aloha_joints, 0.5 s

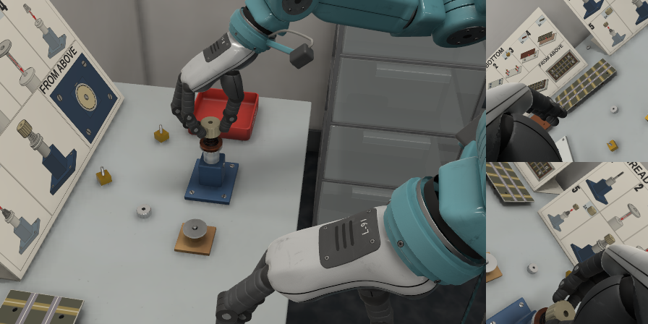R joints 23 32 -20 103 30 -73 11, 509 -254 118, 0 -1 -100, 97 24 -1, 20, tips 17 29 124, 24 62 124, 6 66 125. L joints 16 0 -23 139 -11 -115 16, 386 135 228, 0 0 -100, -100 0 0, 96, tips 15 12 123, 21 -106 124, 4 -106 125. Torso joints 367. Base. Camera 427 378 614, 4 -75 -66, -100 -7 1
[0.286, -0.008, -0.393, 2.429, -0.189, -2.011, 0.275, 1.00, 0.015, 0.012, 0.123, 0.021, -0.106, 0.124, 0.004, -0.106, 0.125, 0.409, 0.551, -0.341, 1.804, 0.526, -1.269, 0.186, 0.21, 0.017, 0.029, 0.124, 0.024, 0.062, 0.124, 0.006, 0.066, 0.125, 0.367, 0.000, 0.000, 0.000]

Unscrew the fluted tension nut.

[0.288, -0.008, -0.392, 2.425, -0.188, -2.010, 0.274, 1.00, 0.015, 0.012, 0.123, 0.021, -0.106, 0.124, 0.004, -0.106, 0.125, 0.754, 0.618, -0.523, 1.274, 1.369, -1.409, -1.145, 0.05, 0.017, 0.051, 0.117, 0.022, 0.054, 0.122, 0.006, 0.055, 0.121, 0.367, 0.000, 0.000, 0.000]
